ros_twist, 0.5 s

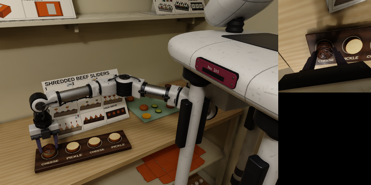R 443 633 58, -1 1 -100, 14 -99 -1, 53. Base. Camera -354 518 673, 84 -32 -43, -35 -94 2

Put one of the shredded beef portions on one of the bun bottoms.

twist: {linear: {x: 0.000, y: 0.000, z: -0.009}, angular: {x: 0.00, y: 0.00, z: 0.00}}
gripper: {position: 0.067}
cmd_vel: {linear: {x: 0.000, y: 0.000}, angular: {z: 0.000}}
